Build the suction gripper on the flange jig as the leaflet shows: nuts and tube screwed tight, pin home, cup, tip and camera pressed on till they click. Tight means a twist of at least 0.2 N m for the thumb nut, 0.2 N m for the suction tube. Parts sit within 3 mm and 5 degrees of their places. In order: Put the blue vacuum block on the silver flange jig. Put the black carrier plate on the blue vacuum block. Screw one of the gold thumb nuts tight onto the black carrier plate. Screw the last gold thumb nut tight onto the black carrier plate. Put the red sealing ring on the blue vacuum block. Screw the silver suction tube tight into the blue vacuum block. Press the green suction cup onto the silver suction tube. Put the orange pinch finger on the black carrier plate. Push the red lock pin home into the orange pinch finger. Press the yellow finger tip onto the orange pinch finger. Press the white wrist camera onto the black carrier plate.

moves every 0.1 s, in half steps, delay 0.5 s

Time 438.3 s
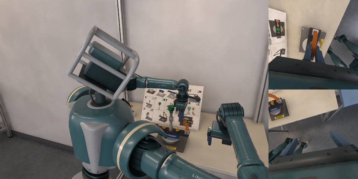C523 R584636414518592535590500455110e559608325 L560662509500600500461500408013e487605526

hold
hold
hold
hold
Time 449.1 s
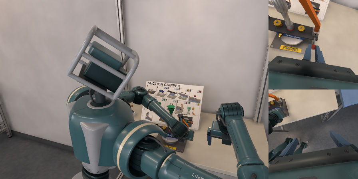C523 R584636414518592535590500456110e559607325 L562680492528571565592499460014e499619510

L505498520
L509500521
L508500517
L507500514
L507500514
L504500509
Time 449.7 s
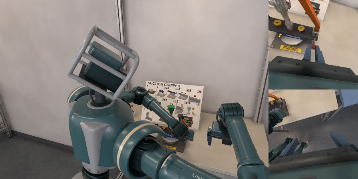C523 R584636414518592535590500455110e559607325 L562680492528571565592500460013e499619510

hold
hold
L505500514
L510500525
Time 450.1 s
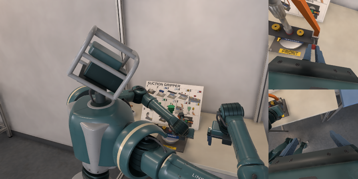C523 R584636414518592535590500455110e559607325 L563680496528571565592500460013e498618512

L512500526
L508502518
L504502509
hold
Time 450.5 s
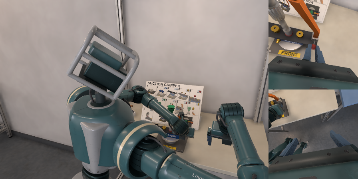C523 R584636414518592535590500455110e559607325 L564680497528571565592500460013e498618512

hold
L499500504500500500515
L500500502500500500512
hold
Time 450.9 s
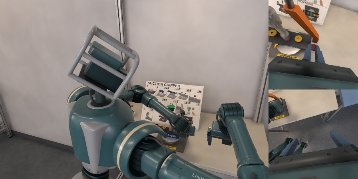C523 R584636414518592535590500455110e559607325 L566680502528571565592500460014e497618513

hold
hold
L489490479
L473480460500500502514
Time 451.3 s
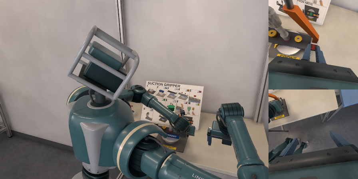C523 R584636414518592535590500455110e559607325 L566680502528571564592499460017e497618513

L442478470500506508500
L411482500498512516500
L392488528496516522500
L384490542496518524500
L380494548494516523500e418472576
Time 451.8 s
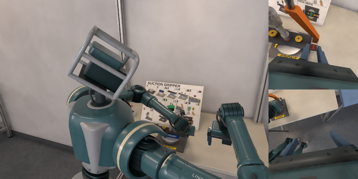C523 R584636414518592535590500455110e559607325 L565679500528571565592500460026e497618513

L382494550493514521500
L385496555491510518500
L389498562490504516500
L400500573487496511500
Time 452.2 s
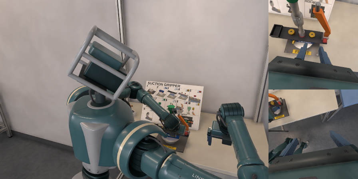C523 R584636414518592535590500456110e559607325 L549675499526574561588507453040e491614522

L408500584484488504500e355484543
L413502589484482500500e348488529
L414504592484478498500e346496514
L410508586484474498500e348502498
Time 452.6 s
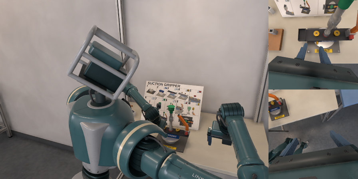C523 R584636414518592535590500456110e559607325 L524673509522581555581517443040e471609538

L405508581485472496500e354504483
L402508576487470495500e362506466
L400510573486470497500
L397512571486470497500
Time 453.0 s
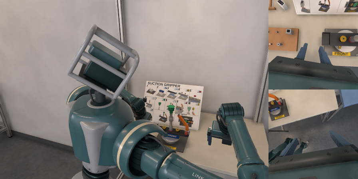C523 R584636414518592535590500456110e559607324 L504673526515587547584514447040e441606547

L398514569486468497500
L401516570486468497500
L407518573488468499500
L416518577490468499500e463506468
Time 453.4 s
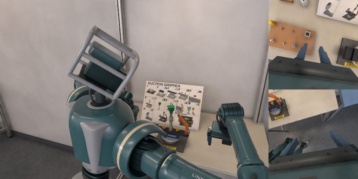C523 R584636414518592535590500455110e559607325 L484675543510591539593506464040e409607543

L426516580490470499500e480508482
L436516579490472499500
L446520573492476500500
L465530549496484501500
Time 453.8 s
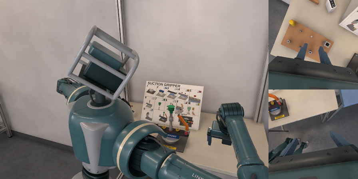C523 R584636414518592535590500455110e559607325 L462678558505595531599500485040e387608532

L482536522
L494524507500498500500
hold
hold
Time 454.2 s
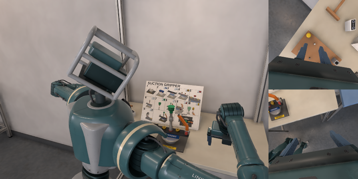C523 R584636414518592535590500455110e559607325 L446682574500597523600499508040e382609527

hold
L500500500
hold
hold
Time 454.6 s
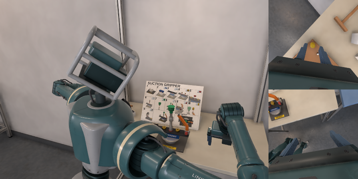C523 R584636414518592535590500455110e559607325 L440688581498598521599499515040e384609529

L500516498
L502532499502500500500
L502540500
L500538500
L498530500
L500522500
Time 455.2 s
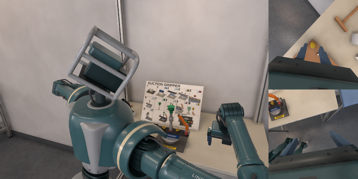C523 R584636414518592535590500455110e559607325 L440688581498598521599499515040e384609529

L500512500
hold
hold
L500500500500500500460
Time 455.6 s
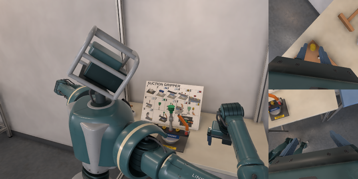C523 R584636414518592535590500455110e559607325 L441696581498598521599499515040e387609531

hold
hold
hold
hold
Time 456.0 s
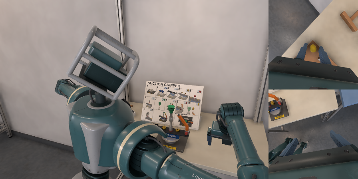C523 R584636414518592535590500455110e559607325 L441698581498598522599499515040e388609532

hold
hold
hold
hold
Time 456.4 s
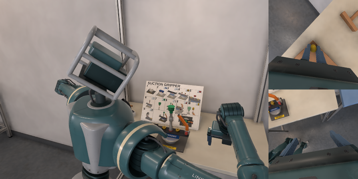C523 R584636414518592535590500455110e559607325 L441698581498598522599499515018e388609532

hold
L500482500
L500462500
L500442498
L505428495500502500500
L522422473498516501500
L540424448495532503500e487504486
L554434425495548505500e497508495
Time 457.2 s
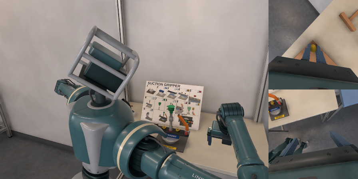C523 R584636414518592535590500455110e559607325 L441697581498598522599499515018e387609531

L566448412492558506500
L574456405492564506500
L578458406492566506500
L579458409493570504500
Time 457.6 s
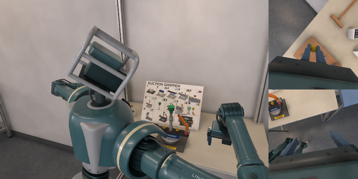C523 R584636414518592535590500455110e559607325 L444681577499598521600500507018e383609528

L583458412493572502500
L586460415496574501500
L589460418496574501500
L591462420498574501500e588474541
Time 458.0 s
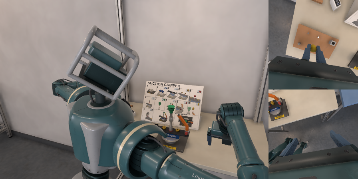C523 R584636414518592535590500455110e559607325 L458669559503599517594503465018e384609529

L592464423498572500500e596468537
L596466424499570498500e604468531
L598470424497568495500e608470522
L600472427499566496500
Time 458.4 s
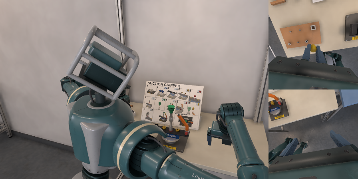C523 R584636414518592535590500455110e559607325 L476660540508599511563504422018e395607536

L601472429500562494500
L605474430498556491500
L606478432498548491500
L607482437498534493500e611484477
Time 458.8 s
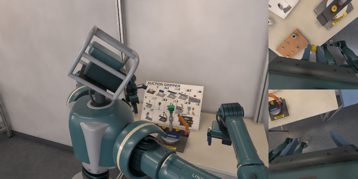C523 R584636414518592535590500455110e559607325 L496653524512599505514503401018e416601545

L612484442496520493500e605482469
L615486447496508493500
L612488457495500495500
L601488491495496495500
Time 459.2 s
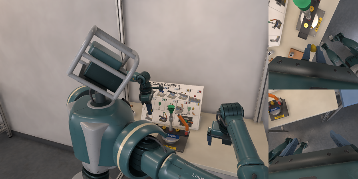C523 R584636414518592535590500455110e559607325 L518647509517599498470503405018e440596546

L585490530495494495500
L552498569
L521506588
L503520569
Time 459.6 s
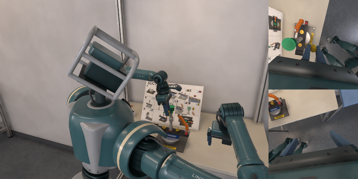C523 R584636414518592535590500455110e559607325 L539644498519598493458502409018e464593540

L499530537
L501526513
L501510504
hold
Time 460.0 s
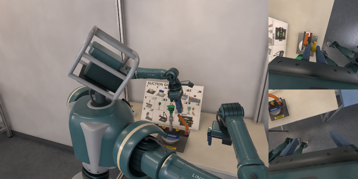C523 R584636414518592535590500455110e559607325 L557642504522597491459500409018e475594534

hold
hold
hold
hold
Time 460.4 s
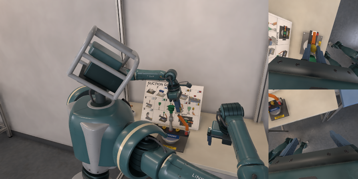C523 R584636414518592535590500455110e559607325 L557647511522597491460501408018e472597536

L500506500498500500500
L498514500
L498516500498500500500
L500514500
L502514500
L500512500
L500508500
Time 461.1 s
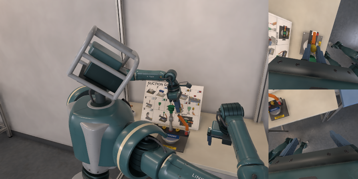C523 R584636414518592535590500455110e559607325 L557648511523597490460500408018e472598536

hold
hold
L502510499
L502518499
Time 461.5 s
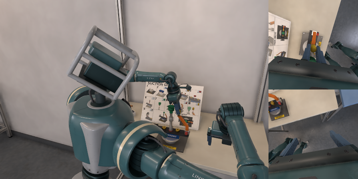C523 R584636414518592535590500455110e559607325 L557651511523597490460500408018e472599537

L502522499
L502524499
L502522499
hold
hold
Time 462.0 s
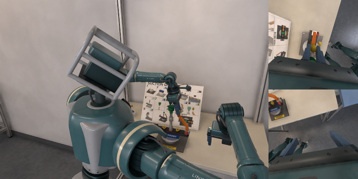C523 R584636414518592535590500455110e559607325 L557651511523597490460500408018e472600537

L502510500
L500504500
L500498500
L500494500
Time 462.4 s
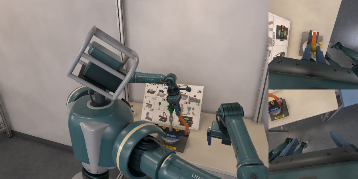C523 R583636414518592535590500456110e559607325 L557653511523597490460500408018e472601537

L500492500
hold
hold
hold
L498500501
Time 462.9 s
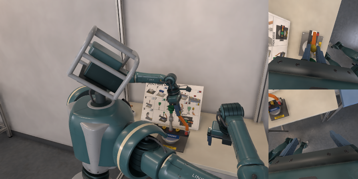C523 R584636414518592535590500455110e559607325 L557653511523597490460500408018e472600537

L498504500500500500515
L498506500500500500512
hold
hold
hold
